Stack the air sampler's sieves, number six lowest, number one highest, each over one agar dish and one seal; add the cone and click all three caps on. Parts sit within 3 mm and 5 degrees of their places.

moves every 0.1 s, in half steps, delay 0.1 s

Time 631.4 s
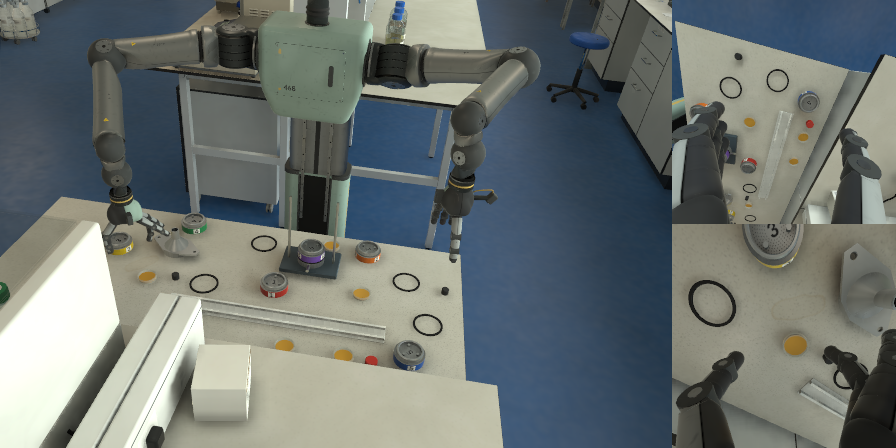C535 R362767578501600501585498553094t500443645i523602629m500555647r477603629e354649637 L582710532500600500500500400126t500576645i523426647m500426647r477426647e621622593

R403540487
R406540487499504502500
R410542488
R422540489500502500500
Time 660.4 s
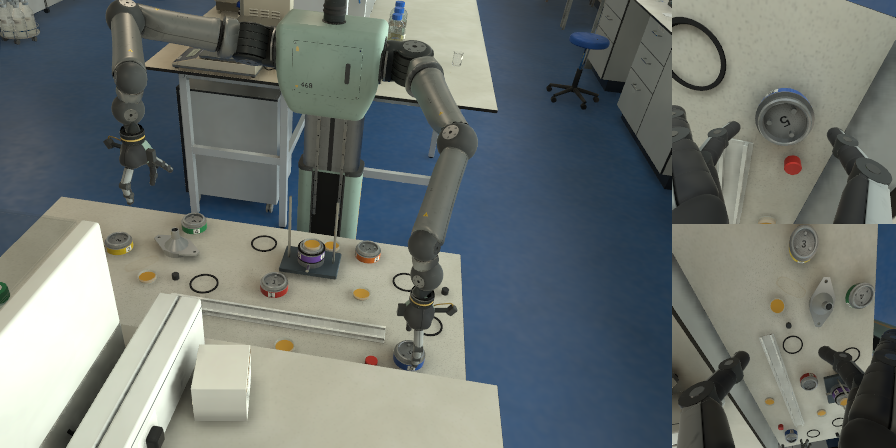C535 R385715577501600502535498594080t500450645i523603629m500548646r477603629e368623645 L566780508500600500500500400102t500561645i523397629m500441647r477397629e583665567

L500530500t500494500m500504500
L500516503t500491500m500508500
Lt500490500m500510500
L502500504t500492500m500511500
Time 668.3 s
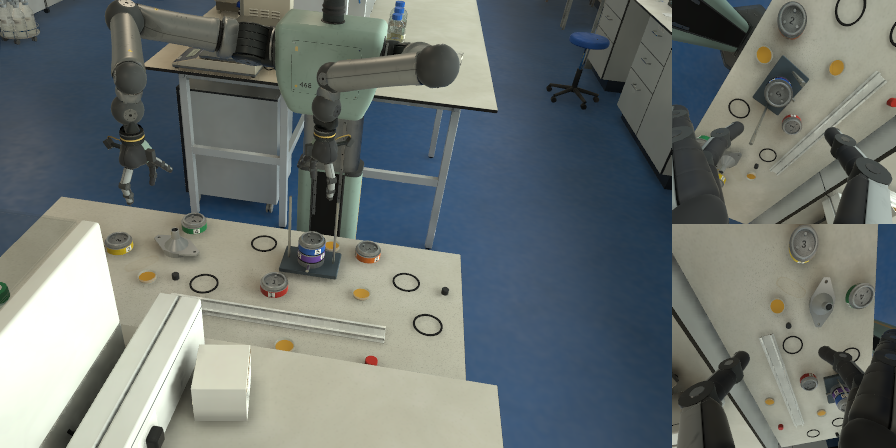C535 R385715577501600502535498594080t500450645i523603629m500548646r477603629e368623645 L508713595499600501543501410094t500557645i523398630m500445647r477400631e572614568

L584494442e607502516
L586516443e600518515
L582532445500500500500e589530517
L578546447e579538516
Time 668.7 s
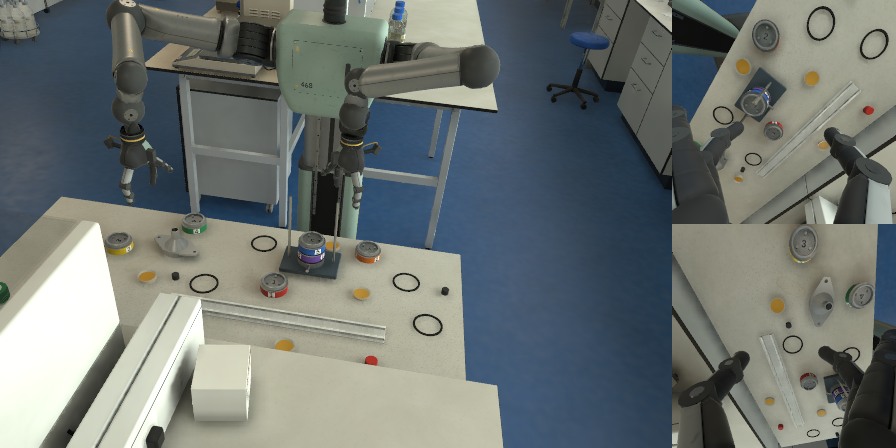C535 R385715577501600502535498594080t500450645i523603629m500548646r477603629e368623645 L526716581499600501543502410094t500557645i523398629m500445647r477400631e594617572

L575556450e566542516
L571564452
L567568454
L566572458
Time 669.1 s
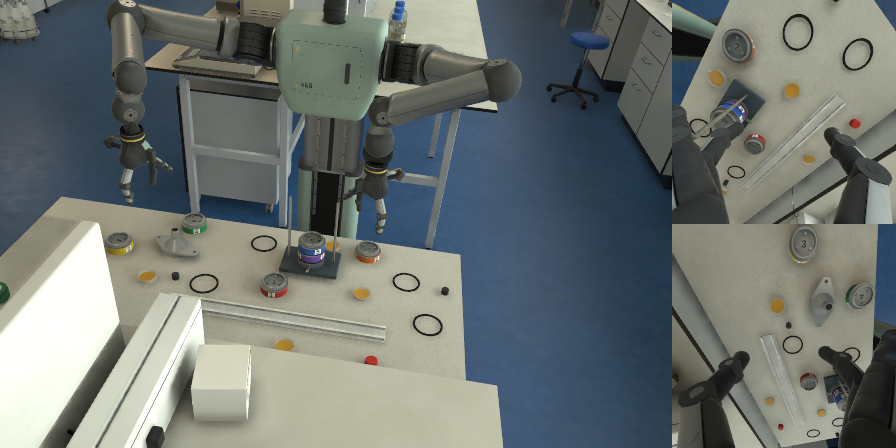C535 R385715577501600502535498594080t500450645i523603629m500548646r477603629e368623645 L541730570499600501543502410094t500557645i523398629m500445647r477400631e608627576

L566572458
L565572457
L565570457
L566570458e526550515
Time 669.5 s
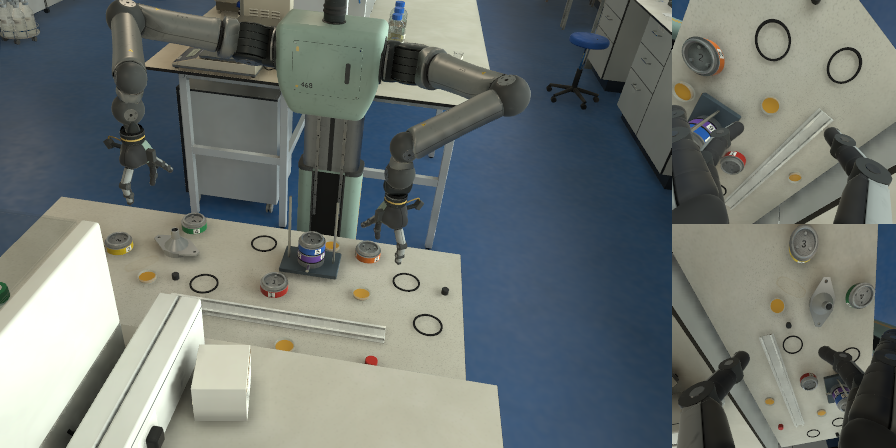C535 R385715577501600502535498594080t500450645i523603629m500548646r477603629e368623645 L554746560499600502543502410094t500557645i523398629m500445647r477400631e616636579

L565572457
L565572457
Re502498494 L565570457e511546509
L566572458e507550508
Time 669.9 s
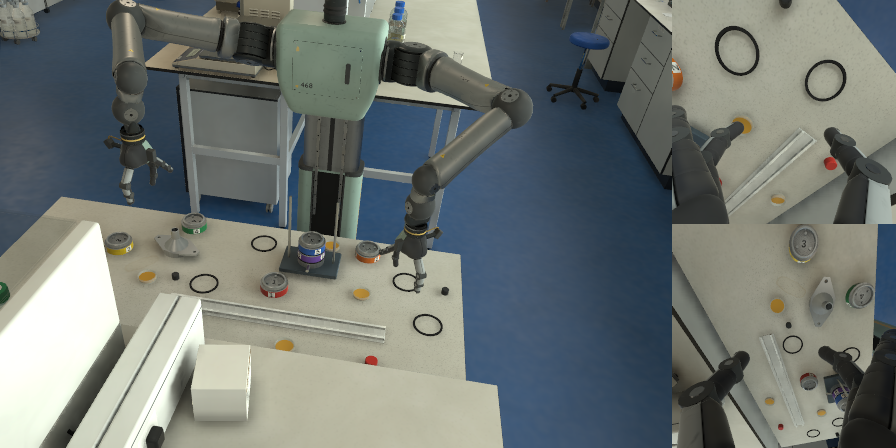C535 R385715577501600502535498594080t500450645i523603629m500548646r477603629e368623645 L568762550499600502543502410094t500557645i523398629m500445647r477400631e620647582

L562570460e496540499
L555568462
L547560466
L534548476
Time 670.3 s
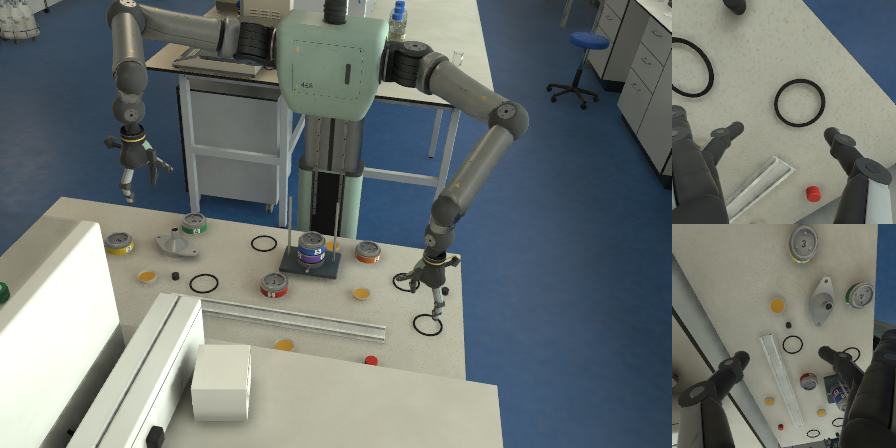C535 R385715577501600502535498594080t500450645i523603629m500548646r477603629e368623645 L580777541499600502543502410094t500557645i523398629m500445647r477400631e618655582

L520536488
L511518496
hold
L500498503
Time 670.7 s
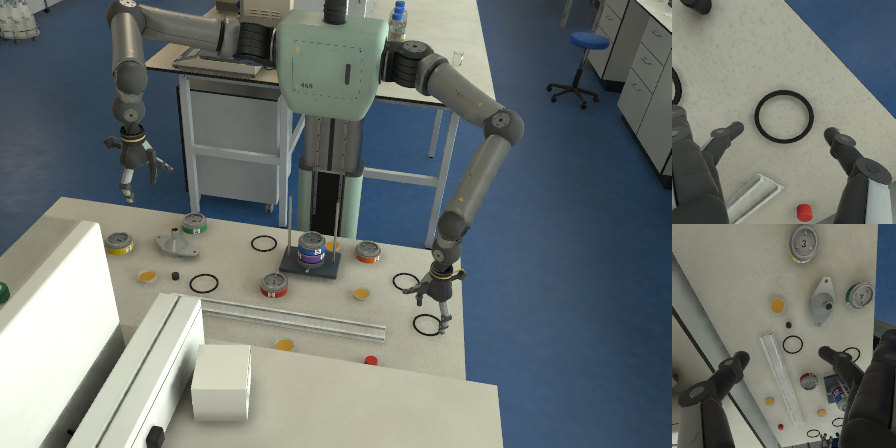C535 R385715577501600502535498594080t500450645i523603629m500548646r477603629e368623645 L583782539499600501543502410094t500557645i523398629m500445647r477400631e617657581

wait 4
L499498502
hold
hold
hold
L500518500
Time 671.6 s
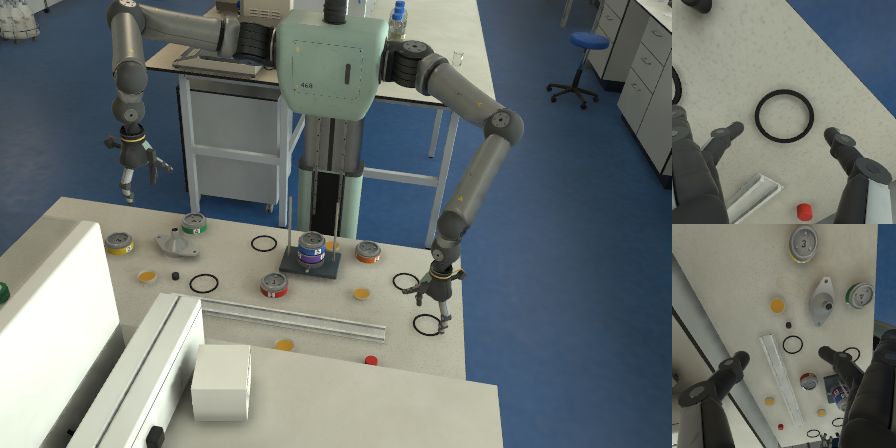C535 R385715577501600502535498594080t500450645i523603629m500548646r477603629e368623645 L583782539499600501543501410094t500557645i523398629m500445647r477400631e617657581

L500534500501500498500t500499500m500502500r500498498
L500530503t500495500m500505500
L500518503t500492500m500508500
Lt500489500m500510500
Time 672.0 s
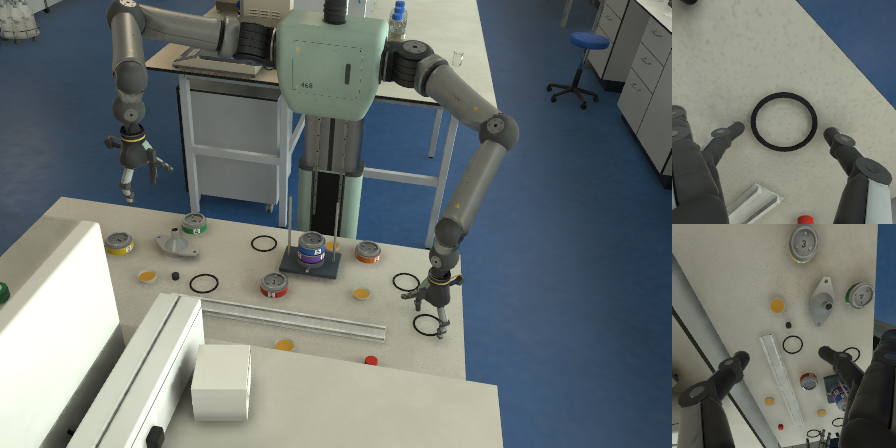C535 R385715577501600502535498594080t500450645i523603629m500548646r477603629e368623645 L583788539500600502543502410089t500555645i523398629m500448647r477400632e614661580

L500500503t500491500m500511500
Lt500493500m500512500
Lt500498500m500499500
L502500501t500501500i500501501m500506500r500498498
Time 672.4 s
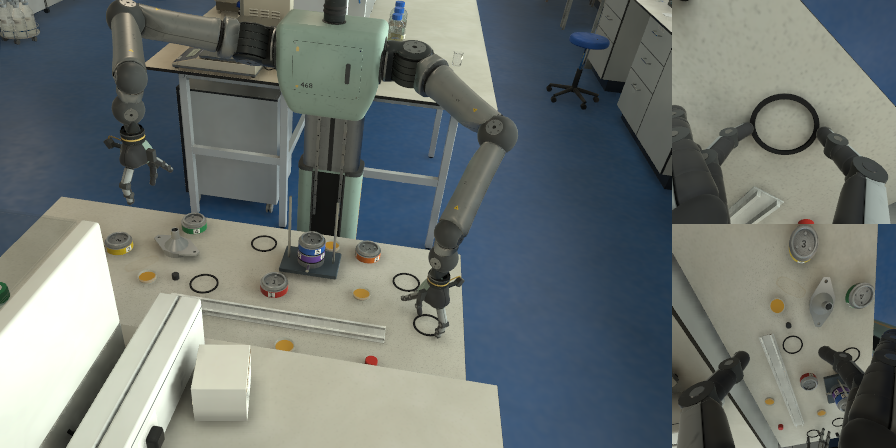C535 R385715577501600502535498594080t500450645i523603629m500548646r477603629e368623645 L583788539500600502543502410073t500548645i523398629m500457647r477400632e614661580

Lt500500501i500505504m500507499r500500499
Lt500497500i500506505m500511499r500501501
Lt500495500i500506505m500511499r500501501
Lt500494499i500506504m500511499
Li500505504m500512499r500501501
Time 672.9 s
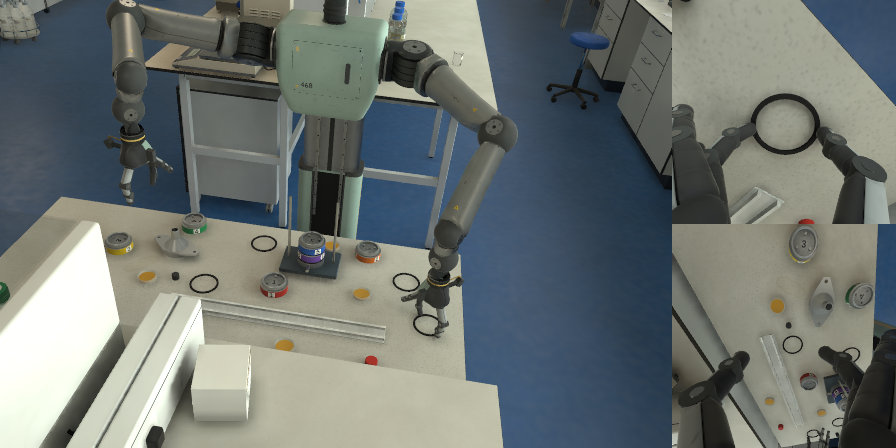C535 R385715577501600502535498594080t500450645i523603629m500548646r477603629e368623645 L583788539500600502543502410070t500547645i523404634m500460646r477403634e614662580

Lt500493500i500505504m500513499r500502502
Lt500493500i500506504m500515499r500503502
Lt500492500i500504502m500516498r500503502
L503500500t500491500i500502501m500517498r500504503
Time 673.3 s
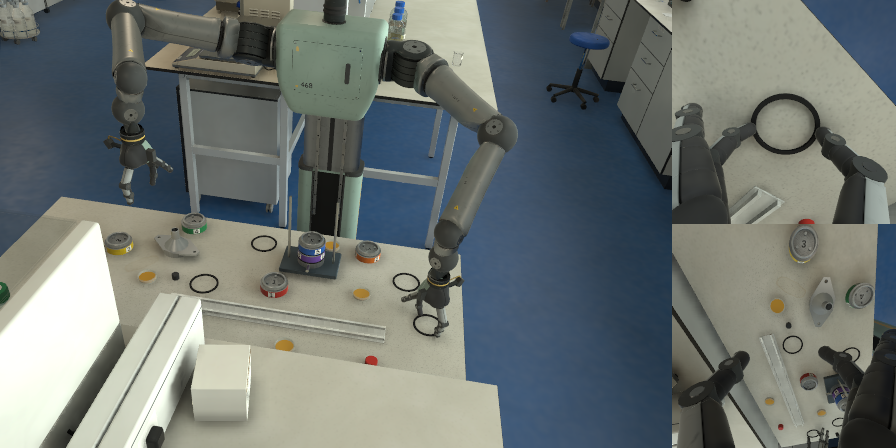C535 R385715577501600502535498594080t500450645i523603629m500548646r477603629e368623645 L583788539500600502543502410068t500546645i523410639m500460647r477406636e614661580

L503500500i500504502m500519497r500506504
Lt500492499i500507504m500515497r500506504
L502500501
Li500506503r500504503
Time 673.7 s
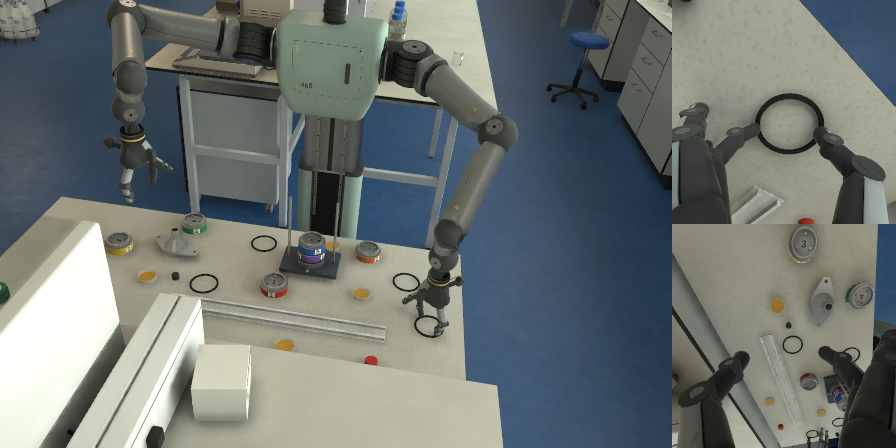C535 R385715577501600502535498594080t500450645i523603629m500548646r477603629e368623645 L583788539500600502543501410061t500544645i523416642m500465646r477411640e614661580

L502496501i500505502r500504502
L500488503
L496478505499500502500r500500499
L491466508i500501501r500502501
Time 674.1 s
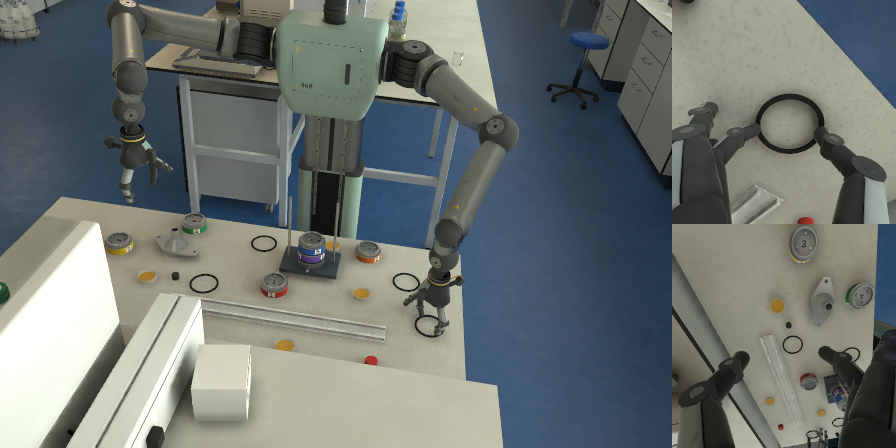C535 R385715577501600502535498594080t500450645i523603629m500548646r477603629e368623645 L583787539500600502543502410061t500544645i523421644m500465646r477416642e615660580

L484454513r500504502
L474444520
L466438527502500501500
L460438532r500503501
